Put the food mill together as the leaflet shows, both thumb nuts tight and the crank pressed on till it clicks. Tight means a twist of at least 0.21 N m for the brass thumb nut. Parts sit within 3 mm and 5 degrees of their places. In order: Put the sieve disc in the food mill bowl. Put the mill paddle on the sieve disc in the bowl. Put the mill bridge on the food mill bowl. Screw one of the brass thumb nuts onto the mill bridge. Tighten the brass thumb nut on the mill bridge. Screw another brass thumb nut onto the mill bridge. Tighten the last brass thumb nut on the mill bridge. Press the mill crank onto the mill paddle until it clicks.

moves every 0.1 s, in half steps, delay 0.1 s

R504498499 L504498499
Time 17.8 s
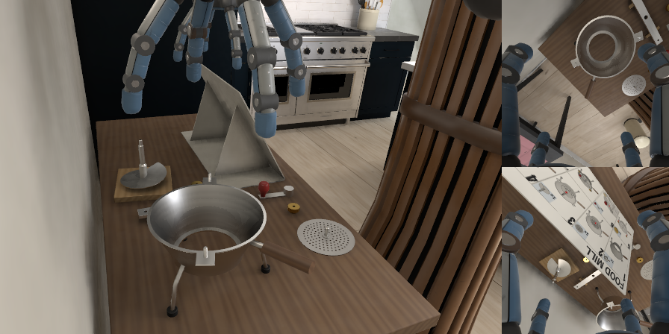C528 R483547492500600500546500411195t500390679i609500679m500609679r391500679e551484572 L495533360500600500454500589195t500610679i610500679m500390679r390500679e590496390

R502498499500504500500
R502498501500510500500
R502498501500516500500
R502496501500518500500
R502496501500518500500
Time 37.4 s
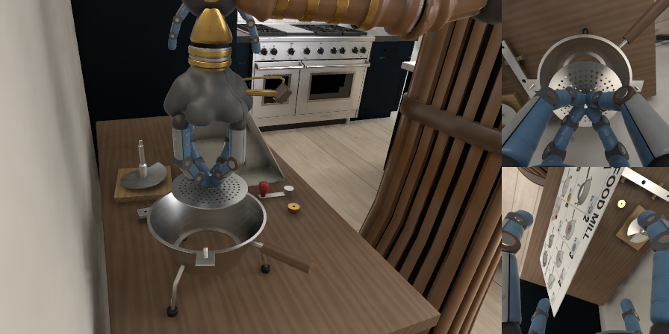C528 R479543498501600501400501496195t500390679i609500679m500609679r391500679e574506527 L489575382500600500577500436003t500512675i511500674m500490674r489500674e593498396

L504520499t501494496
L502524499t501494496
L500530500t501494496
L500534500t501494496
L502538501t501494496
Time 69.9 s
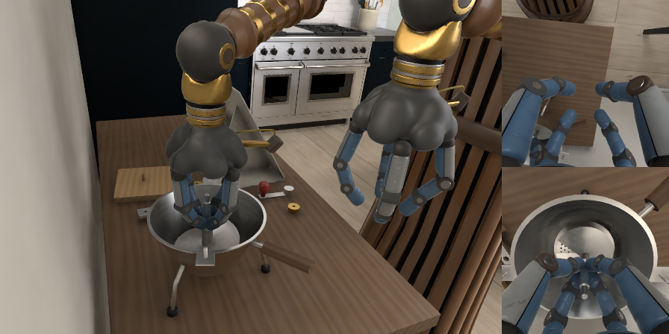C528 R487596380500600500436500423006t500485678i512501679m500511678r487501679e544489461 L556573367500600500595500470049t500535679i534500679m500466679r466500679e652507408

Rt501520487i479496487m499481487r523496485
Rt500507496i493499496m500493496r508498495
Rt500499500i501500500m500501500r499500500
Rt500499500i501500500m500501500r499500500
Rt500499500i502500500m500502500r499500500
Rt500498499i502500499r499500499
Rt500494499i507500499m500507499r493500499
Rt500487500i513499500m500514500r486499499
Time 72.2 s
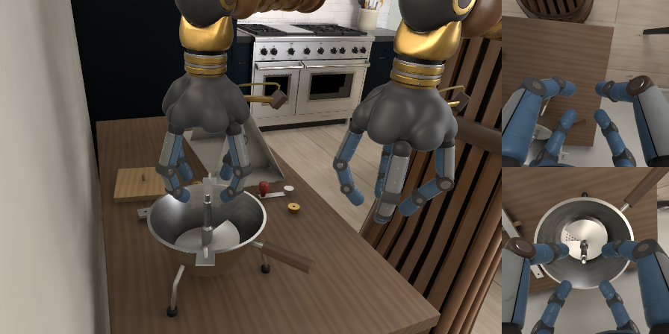C528 R487578380500600500436500423074t500453678i547500679m500547679r453500679e547492466 L556573367500600500595500470049t500535679i534500679m500466679r466500679e652507408

R500492516500486500500
R499490520500482500500
R497490520500482500500
R497490520500480500500
R497490520500478500500
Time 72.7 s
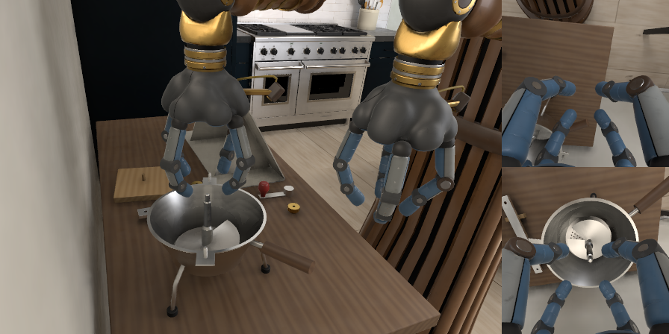C528 R486576384500600500448500415074t500453678i547500679m500547679r453500679e547494470 L556573367500600500595500470049t500535679i534500679m500466679r466500679e652507408

R496490522500476500500
R496490524500476500500
R495490526500474500500
R495490528502474501500
R494492529502472501500
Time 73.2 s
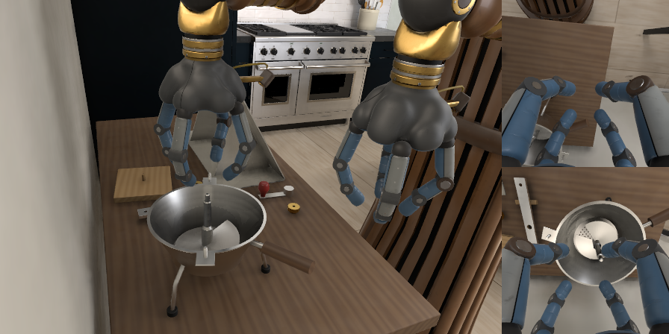C528 R485573390499600500470500405074t500453678i547500679m500547679r453500679e548496474 L556573367500600500595500470049t500535679i534500679m500466679r466500679e652507408

R494494529500472500500
R492496531500470500500
R491500533500470500500
R493500533500468500500
R495500534500468500500
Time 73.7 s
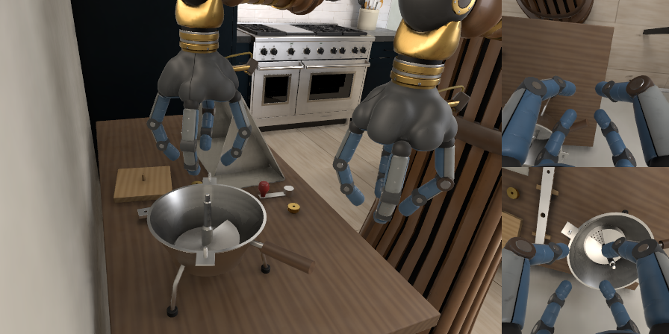C528 R483573398499600500497500400074t500453678i547500679m500547679r453500679e549498480 L556573367500600500595500470049t500535679i534500679m500466679r466500679e652507408

R493500533500468500500
R493500533500466500500
R492500535502466501500
R492500535502466501500
R494502536500466500500
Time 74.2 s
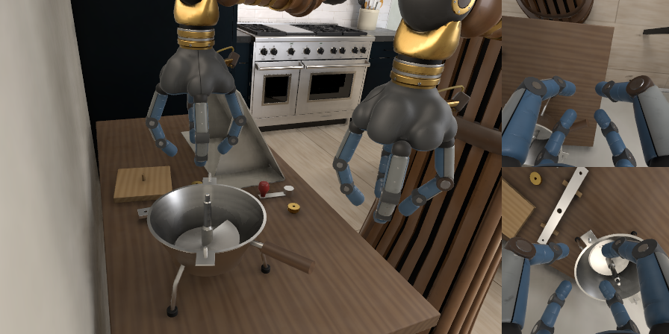C528 R480573406499600500530500405074t500453678i547500679m500547679r453500679e550500485 L556573367500600500595500470049t500535679i534500679m500466679r466500679e652507408

R493504540500466500500
R491502539500464500500
R489502539500464500500
R492502537500464500500
R494500536500464500500
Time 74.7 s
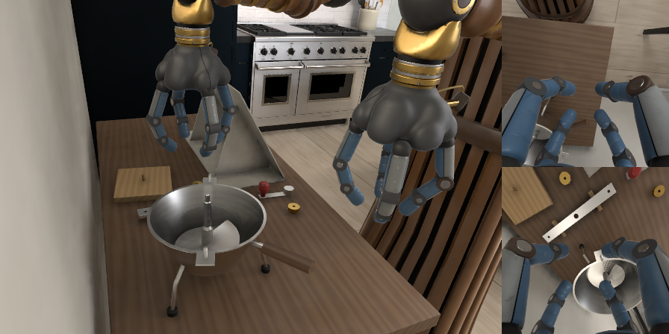C528 R478574417499600499560500420074t500453678i547500679m500547679r453500679e552502491 L556573367500600500595500470049t500535679i534500679m500466679r466500679e652507408

R494500536502466501500
R495502534502466501500
R493506533500464500500
R495508532500464500500
R496510530500466500500
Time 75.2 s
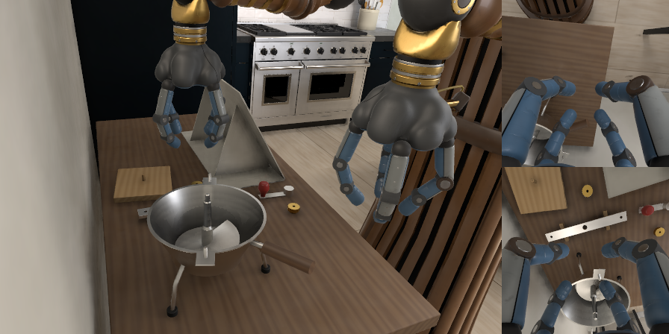C528 R475575426500600499584500445074t500453678i547500679m500547679r453500679e554503495 L556573367500600500595500470049t500535679i534500679m500466679r466500679e652507408

R498512524500468500500
R499518520500478500500
R500522515499490502500
R501524511
R502526507502500501500
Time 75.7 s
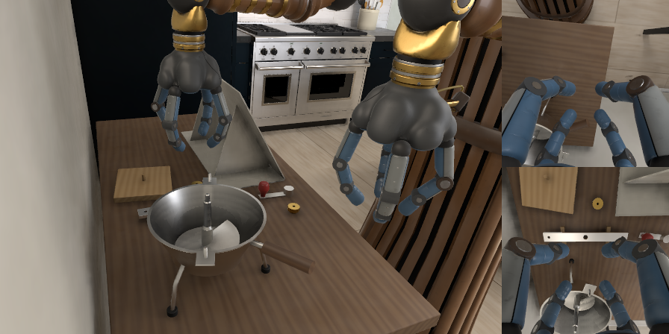C528 R474580431500600499593500464074t500453678i547500679m500547679r453500679e556504496 L556573367500600500595500470049t500535679i534500679m500466679r466500679e652507408

R503528505
R501528502
R501528502
R502526501
R502526501
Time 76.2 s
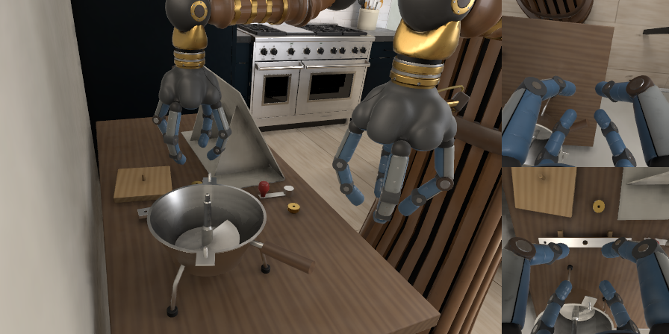C528 R474588432500600500593500464074t500453678i547500679m500547679r453500679e555504496 L556573367500600500595500470049t500535679i534500679m500466679r466500679e652507408

R499526502
R499526502
R501526502
R502524501
R504520499
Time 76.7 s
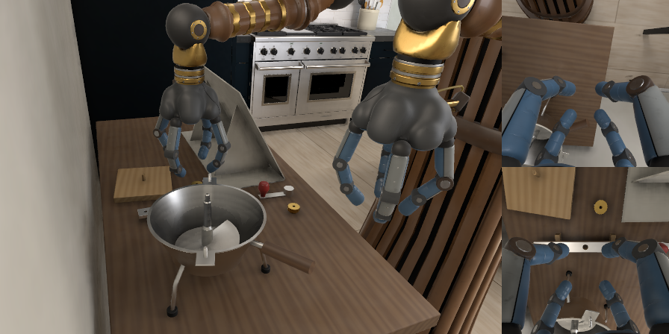C528 R474596432500600500593500464074t500453678i547500679m500547679r453500679e553503495 L556573367500600500595500470049t500535679i534500679m500466679r466500679e652507408

R502516499
R502516501
R502516501
R504516501
R501508502
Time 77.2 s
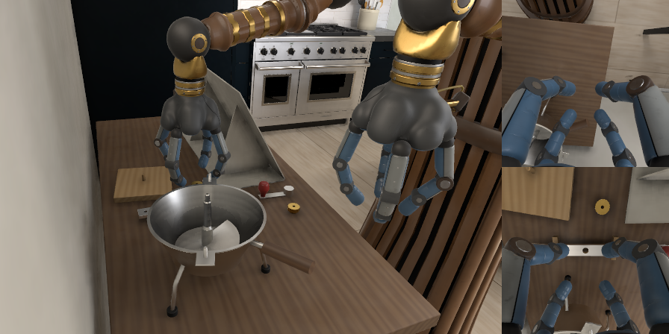C528 R474601431500600500593500464074t500453678i547500679m500547679r453500679e552503494 L556573367500600500595500470049t500535679i534500679m500466679r466500679e652507408

hold
hold
hold
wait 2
R502500499
hold
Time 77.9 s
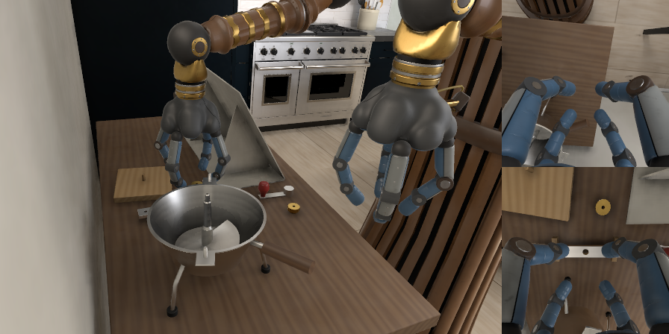C528 R474602431500600500593500464074t500453678i547500679m500547679r453500679e552503494 L556573367500600500595500470049t500535679i534500679m500466679r466500679e652507408

hold
hold
R502506501t500504500i495500500m500495500r504500500
R502516501
R502522501t500504500i495500500r504500500
R502526501t500501500i497500499
